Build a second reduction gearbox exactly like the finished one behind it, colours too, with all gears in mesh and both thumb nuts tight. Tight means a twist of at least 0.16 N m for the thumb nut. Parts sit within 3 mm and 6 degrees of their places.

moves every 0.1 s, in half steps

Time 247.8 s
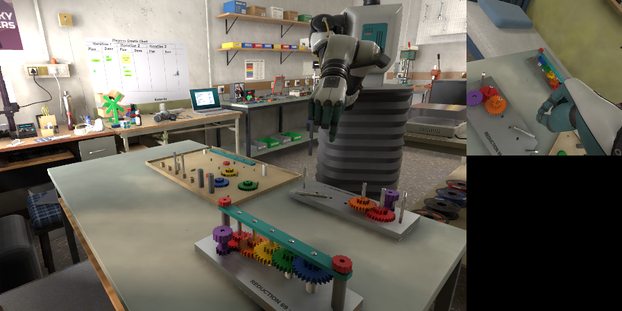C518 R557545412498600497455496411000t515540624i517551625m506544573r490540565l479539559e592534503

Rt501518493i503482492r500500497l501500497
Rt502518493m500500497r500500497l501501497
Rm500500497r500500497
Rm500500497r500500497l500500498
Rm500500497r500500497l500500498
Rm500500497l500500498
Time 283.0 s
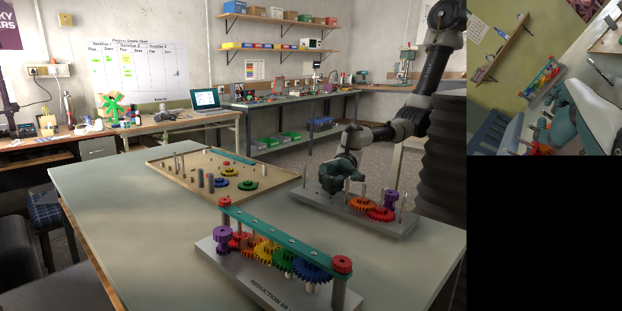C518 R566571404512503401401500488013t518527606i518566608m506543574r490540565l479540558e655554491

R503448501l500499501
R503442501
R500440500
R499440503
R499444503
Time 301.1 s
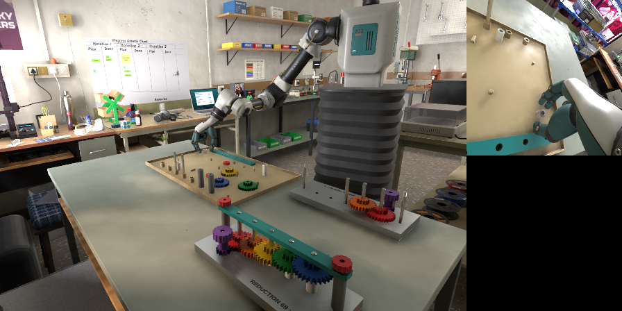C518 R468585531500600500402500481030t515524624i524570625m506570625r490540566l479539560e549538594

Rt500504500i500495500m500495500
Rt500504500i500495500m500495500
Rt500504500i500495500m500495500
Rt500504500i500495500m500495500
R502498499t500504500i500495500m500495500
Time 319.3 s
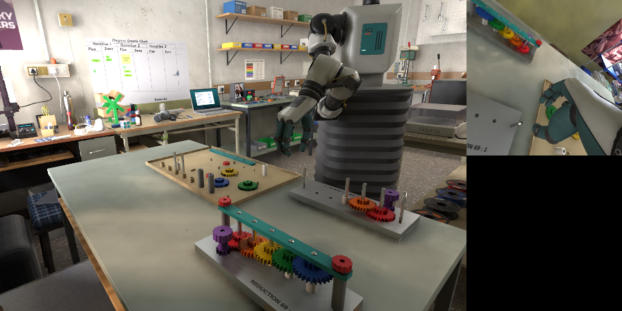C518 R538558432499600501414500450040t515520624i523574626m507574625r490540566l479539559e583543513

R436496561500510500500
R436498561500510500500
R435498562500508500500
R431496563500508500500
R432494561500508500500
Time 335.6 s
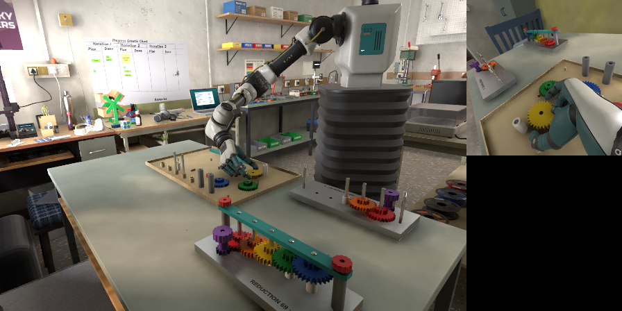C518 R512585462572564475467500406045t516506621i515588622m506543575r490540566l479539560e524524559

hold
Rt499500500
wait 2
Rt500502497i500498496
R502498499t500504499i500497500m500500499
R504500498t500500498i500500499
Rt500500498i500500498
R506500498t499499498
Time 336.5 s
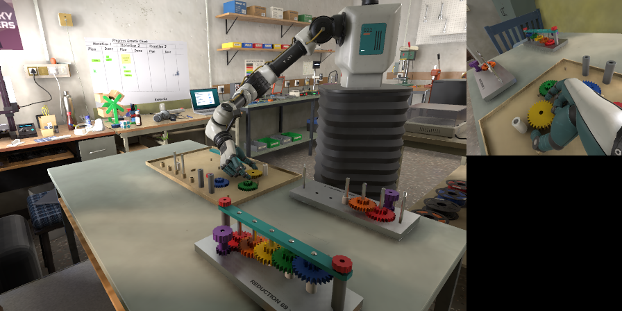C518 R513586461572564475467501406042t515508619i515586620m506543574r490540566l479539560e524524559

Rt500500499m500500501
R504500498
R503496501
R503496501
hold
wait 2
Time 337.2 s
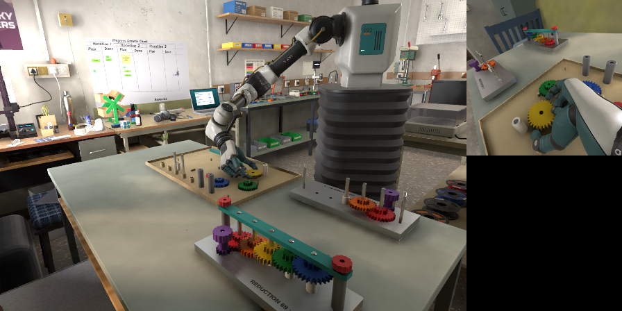C518 R513586461572564475467500406042t515508618i515586618m506543575r490540566l479539560e525524559

hold
Rt500499502i500501503
R504496498501498502500
R504496498501494502500t500499502i500501502
R504496498502490504500
R504496498502488506500
R506494498501482508500
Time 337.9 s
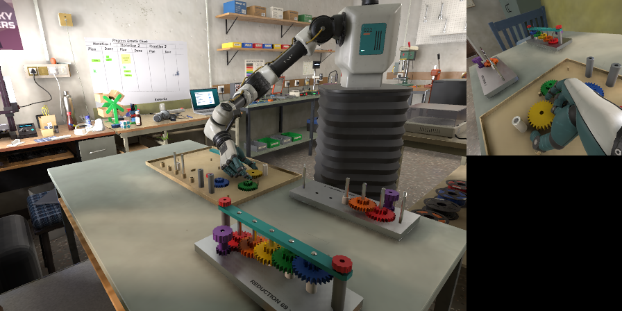C518 R513586461572566480473501404044t515506620i515587621m506543575r490540566l479539560e525525556

R506496498502478510500
R507500495501474508500
R505502496500474506500
R505502496502476504500
R506502498501482502500
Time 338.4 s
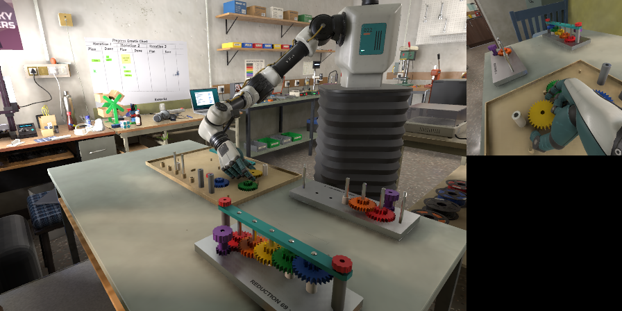C518 R514587461570571496494500400044t515506620i515587621m506543575r490540566l479539560e527526546

R506500500
hold
hold
R502496504
hold
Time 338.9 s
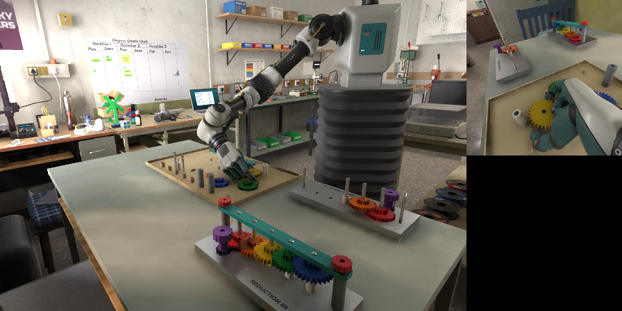C518 R514588461570571498498500400044t515506620i515587621m506543575r490540566l479539560e528526543

hold
hold
hold
hold
R503496503
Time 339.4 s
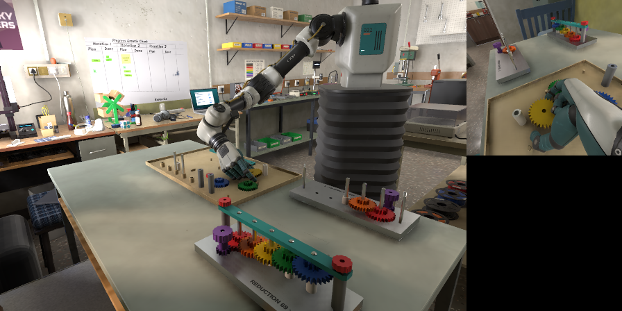C518 R514588461570571498497500400044t515506620i515587621m506543575r490540566l479539560e527526543

hold
hold
hold
R504496500501500502500
R504494500500500504500
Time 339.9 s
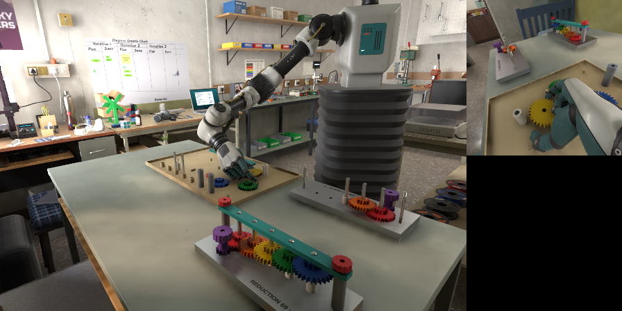C518 R514588461570571499497501400044t515506620i515587621m506543575r490540566l479539560e527526544

R504494498500500504500
R502496499500500504500
hold
hold
hold
hold
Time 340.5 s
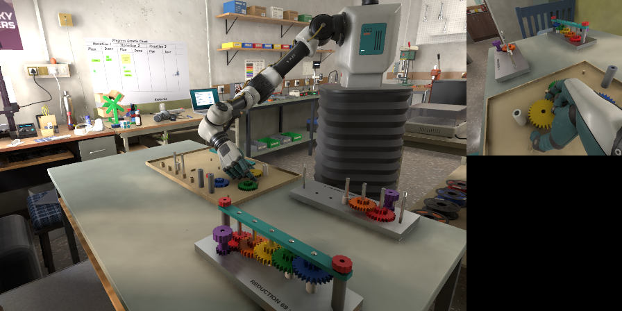C518 R514587461568573498497500400044t515506620i515587621m506543575r490540566l479539560e527526545

hold
Rt500504494i500495492
Rt500505491
Rt500505492i500496493
Rt500503495i500498496
Rt500502503i500497501m500500499r500500499l500500499
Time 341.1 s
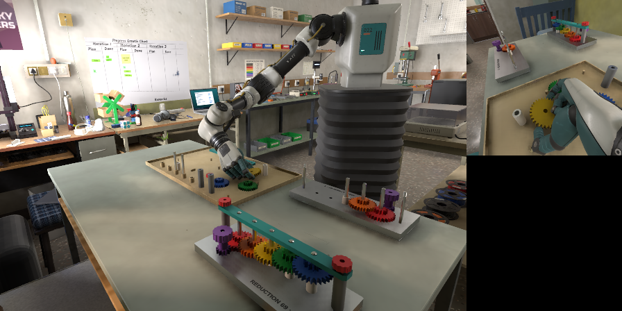C518 R514588461568573498497500400036t515512611i515583612m506543575r490540566l479539560e527526545

Rt500503504i500494502m500500497r500500497l500500497
Ri501495502
Rt500506498i501494498m500500497r500500497
Ri501495497m500500497r500500497l501501498
Rm500500497r500500497l501501498
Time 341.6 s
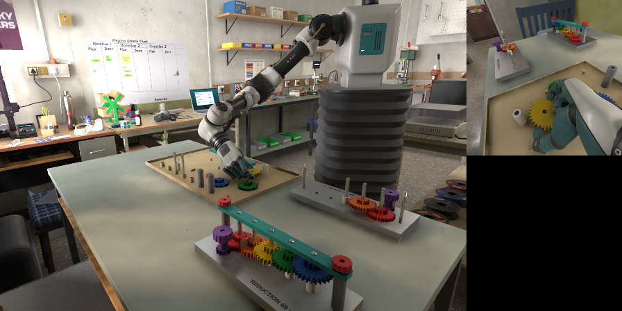C518 R514588461568573498497500400036t515512613i515581613m506544570r490540562l479540556e527526545

Rm500500497r500500497l500501498
Rt501505499m500500497r500500497l500500498
hold
Rm500500497r500501498l500501498
hold
hold
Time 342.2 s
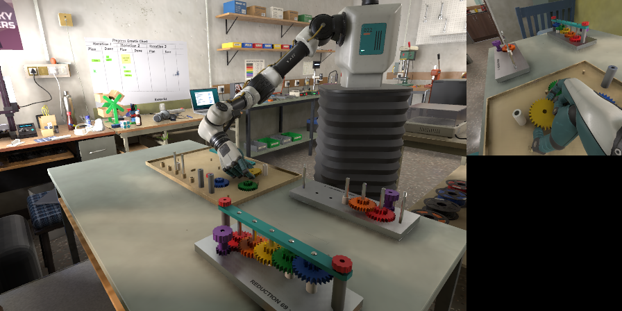C518 R514588461568573498497500400036t515511613i515581612m506544565r490541558l479541552e527526545

Rm500501499r499502499
R502494499
hold
R502492499
R503490501
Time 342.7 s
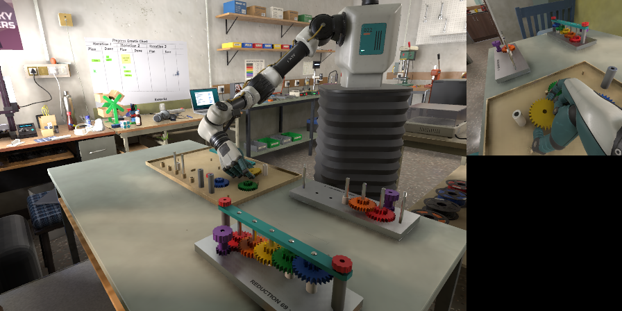C518 R514587460568573498497500400036t515511613i515581612m506545564r490543557l478541552e527526545

R503488503
R503488503
R503488501501500502500
R499486503500500506500
R495484509501498513500
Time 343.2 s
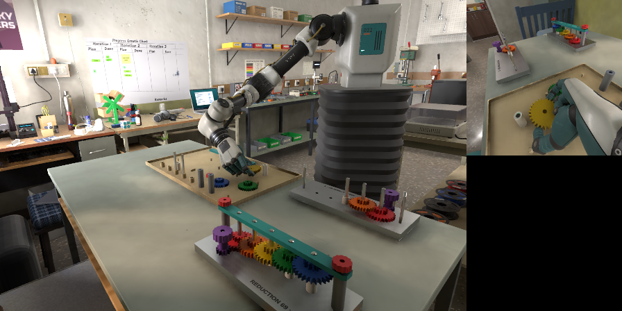C518 R514585461566575499498501400036t515511613i515581612m506545564r490543557l478541552e526526547

R488484513499498520500
R483486516499498524500
R479488517501498528500
R481488517500498530500
R482488518500498532500
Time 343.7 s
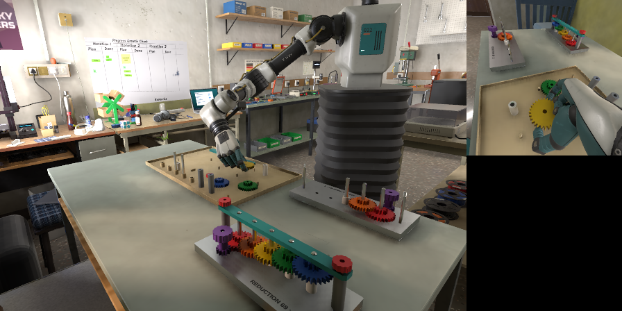C518 R508583465547588500499500400036t515511613i515581612m506545564r490543557l478541552e522521556

R482488518500498532500
R479488517499498535500
R476488516499498535500
R476490516498498533500
R477492518500500530500
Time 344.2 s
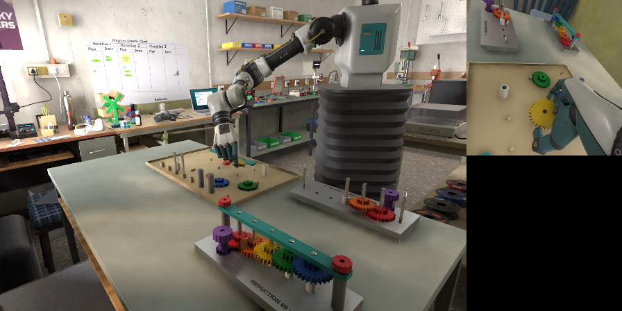C518 R500581469519598500501500400036t515511613i515581612m506545564r490543557l478541552e518514565

R480494519500500530500
R482494518499498529500
R485494515500498526500
R488494513501498523500
R489496509499498520500
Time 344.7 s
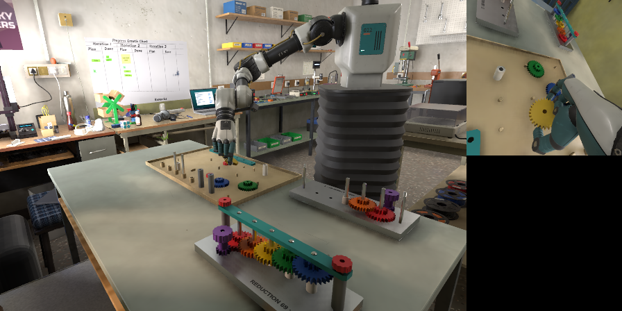C518 R495580473496600500502500400036t515511613i515581612m506545564r490543557l478541552e516508571

R490498508499498518500
R494498507499500513500
R496496506500500511500
R495496504499500509500
R495496504499500509500
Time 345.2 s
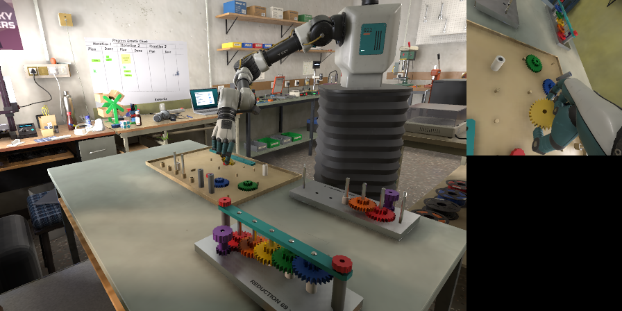C518 R492580475485599499503500400036t515511613i515581612m506545564r490543557l478541552e516507573

R497496503500500506500
R499496503500500504500
hold
R503496501
hold
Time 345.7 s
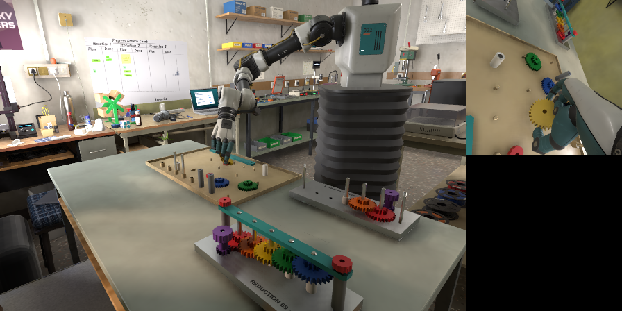C518 R491580475483599499503500400036t515511613i515581612m506545564r490543557l478541552e516506574

hold
hold
R503498501501500502500
R503498501500500504500
R504498498500500506500
R504498498499500509500
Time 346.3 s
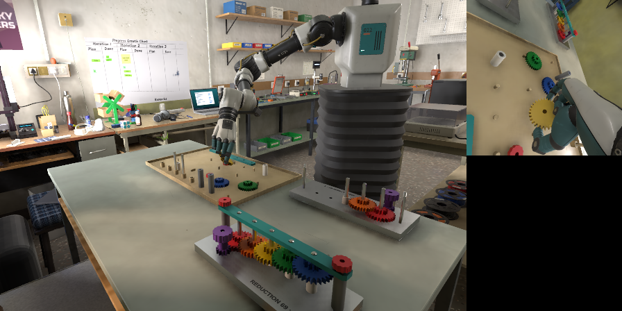C518 R491580475480598499503500400036t515511613i515581612m506545564r490543557l478541552e516508574

R504496500500500511500
R503496503501498513500
R503498503500498515500
R503498503499500518500
R503496503498500522500
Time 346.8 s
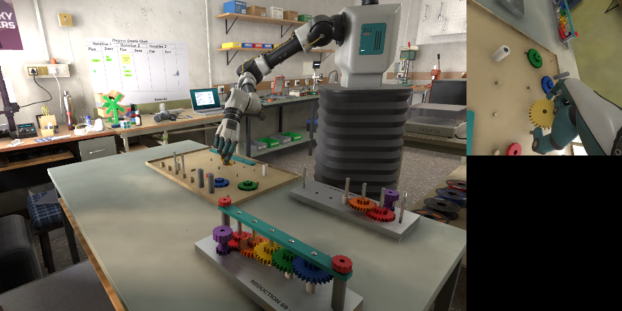C518 R491580476467594499503500400036t515511613i515581612m506545564r490543557l478541552e519511576

R504496500498500527500
R504498500499500529500
R504498500500498530500
R505498502499498535500
R505500502498498538500
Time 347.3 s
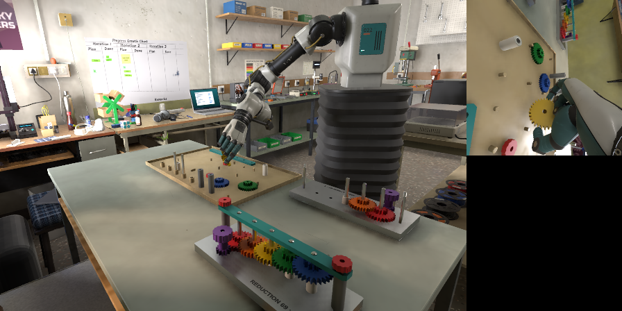C518 R491580476443582497504500400036t515511613i515581612m506545564r490543557l478541552e528523579

R507498501498500538500
R507498501498500538500
R507498501498498538500
R507500501498498538500
R507500501497498536500
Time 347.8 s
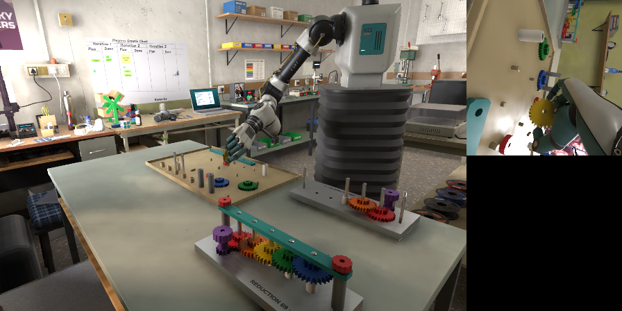C518 R491579477420559496505500400036t515511613i515581612m506545564r490543557l478541552e541536580

R506500500497498534500
R504498498498500531500
R504498498499500529500
R504498498497500525500
R504500500498498520500
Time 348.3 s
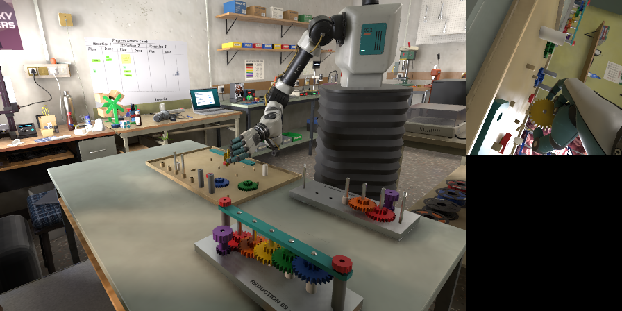C518 R492579477407537495506499400036t515511613i515581612m506545564r490543557l478541552e549541579

R503498501499498518500
R503498501500498515500
R502498499500500511500
R503498497500500506500
R503498497500500506500
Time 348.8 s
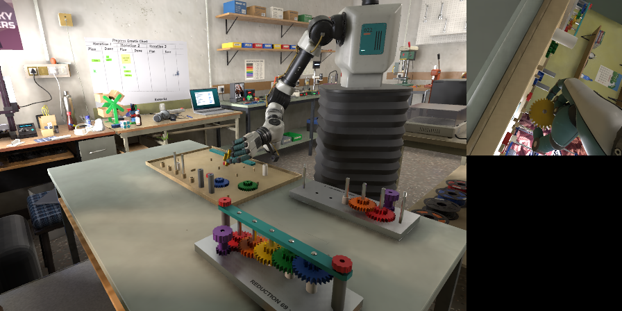C518 R492579477404528494507500400036t515511613i515581612m506545564r490543557l478541552e551542578

R504496498
R502496499499500503500
R502496499
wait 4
R501498497
hold
hold
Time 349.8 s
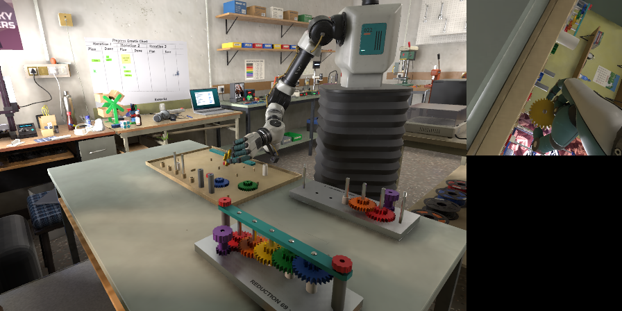C518 R492579477404526493507499400036t515511613i515581612m506545564r490543557l478541552e551542578

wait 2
R501498497
R499500498
R500504500
R502504499
R501506497
R501506497
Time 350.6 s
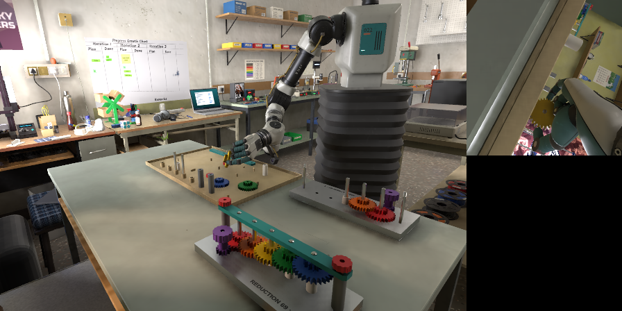C518 R492580477404526493507499400036t515511613i515581612m506545564r490543557l478541552e551543577

R500506500
R500506500
R502504499
R502504499
R502504499
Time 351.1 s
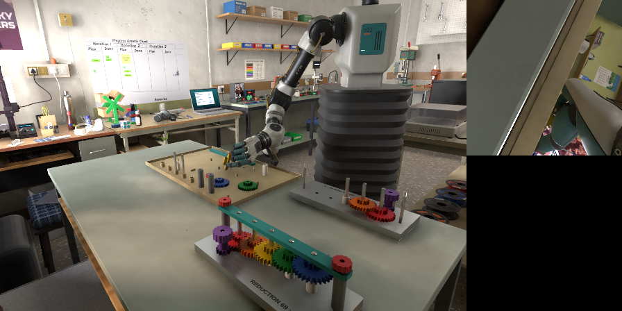C518 R491582477404526494507499400036t515511613i515581612m506545564r490543557l478541552e552543577

R502504499
hold
R502500499
R502502499
R502502499
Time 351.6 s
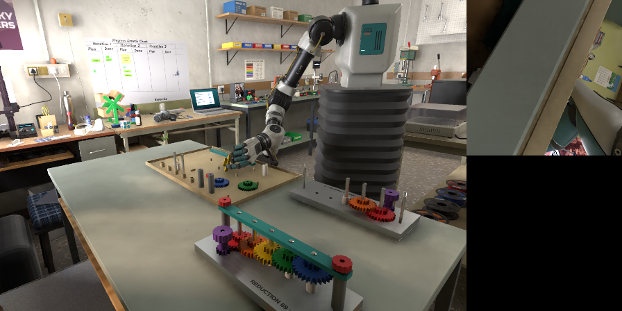C518 R491583477404526493507499400036t515511613i515581612m506545564r490543557l478541552e552543577

R502502499
hold
R502496499
hold
hold
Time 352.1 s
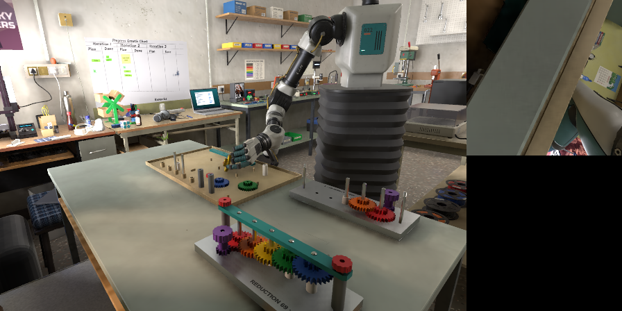C518 R491584477404526493507499400036t515512613i515581612m506545564r490543557l478541552e552543577

hold
hold
hold
R504498498t500504500i501496499
R506498498t500501500i500499500
R506498500t500499502i500501502
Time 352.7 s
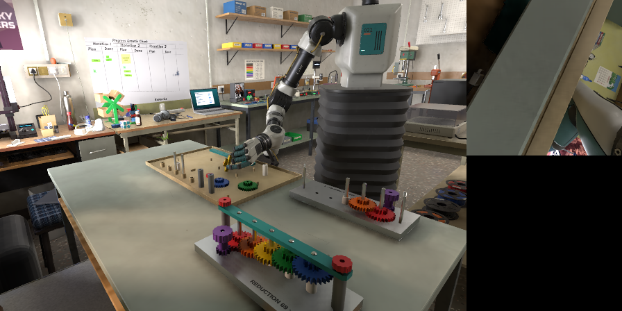C518 R492584477404526494507499400037t515511613i515581612m506545564r490543557l478541552e552543577

R508498499t500498504i500503505
R511498500t500495508i500504508
R513496499t500495508i500506509m500499504r500500503l500499502
R513496501t500498504i500504505m500500506r500500504l501497503
R515498500m500500506r500500504l501498504
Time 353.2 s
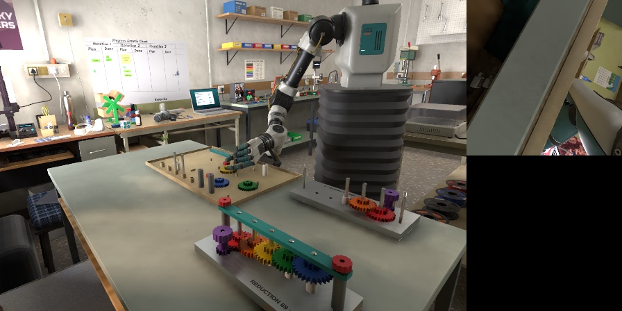C518 R494584477404526493507499400046t515506622i515589623m506544569r490542560l479539555e554544577

R515498500t500500499m500500506r500498505l501498503
R517494499t500499500l500500502
R518492501r500498503l500500502
R520490501t499500501m500500501r500500502
R517486499t500499500l500500502
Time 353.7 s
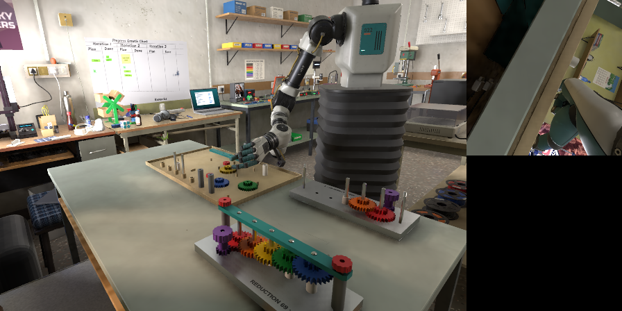C518 R498583477404526493507499400046t514506622i515588623m506544574r490540565l479539558e557545578

R515482500t500500499r500500501
R513476501
R511474500t499500500
R506472500
R504472498t500500501
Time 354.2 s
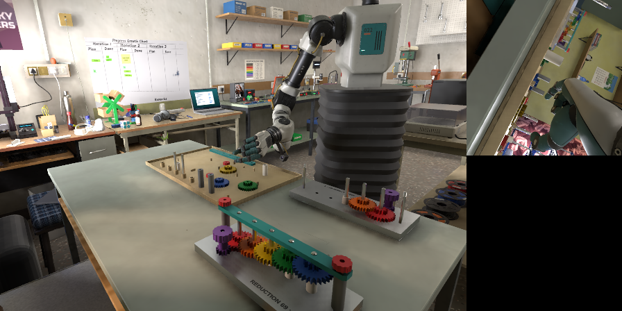C518 R501577478404526493507499400046t514505621i515588623m506544574r490540566l478539559e557545580

R504476498t501500500
R504482498
hold
Rt499500500
Rt500499500
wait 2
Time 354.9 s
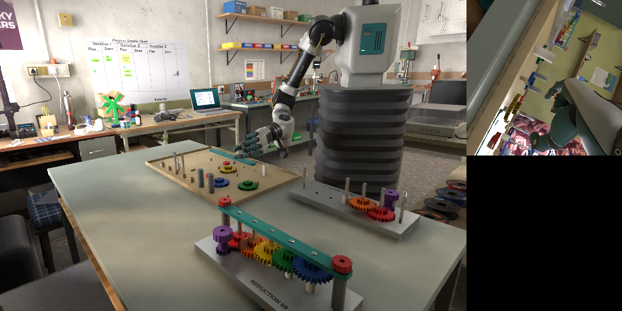C518 R501574478404526493507499400046t515505621i515588623m506544574r490540566l478539559e557544581

R501496497500502500500t501506495i501490487
R501496497501502497500t501513486i501488485
R503496497501504497500t501512486i501490487
R503496497500504496500t501509490i500498495
R501496497500504496500t500501496i500497499
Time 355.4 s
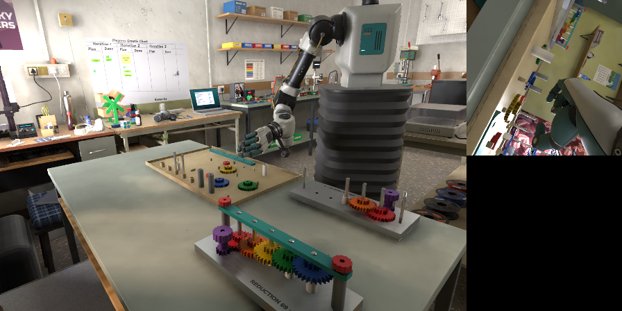C518 R501574477404529496504500400026t516519607i516576607m506544574r490540566l478539559e558545580

R500496500500504496500t500501499i500499500
R500496500500508494500t500503499i500497499m500500499r500500499l500501499
R501494497500508494500t500502500i500499500m500500501r501500500l501500500
R500494494501510491500i500498500m500499500r500500499
R498494494500510489500i500500501m500500501r500500501
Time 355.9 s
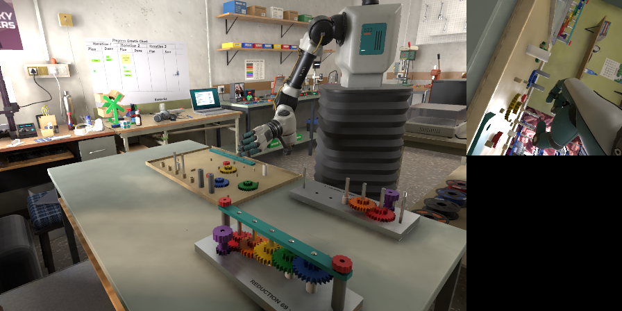C518 R500574477406535503497499400022t516521606i517573607m506543574r490540566l479539559e559546578

R497494497499512487500t500501500i500498500m500500499r499500500
R497494499499514487500t500499500i500500501m500501500
R499492498498516486500t501500500
R500492496498516486500i500501500m500500501
R500492496499518483500
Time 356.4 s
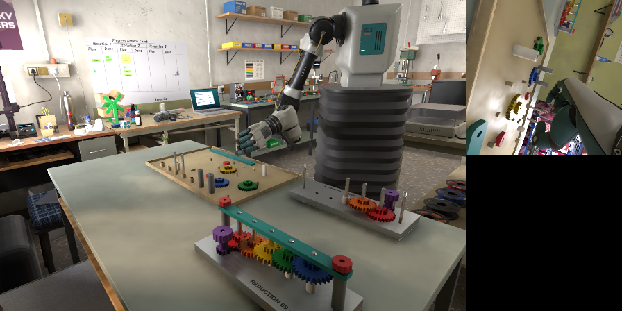C518 R500573477412546514484499401022t517521606i517573608m506544574r490540566l479539559e560548572

R498494496499520481500r501500500
R497494497496522480500t499500500
R497494497493524479500
R495494498493524477500
R494494496493524477500
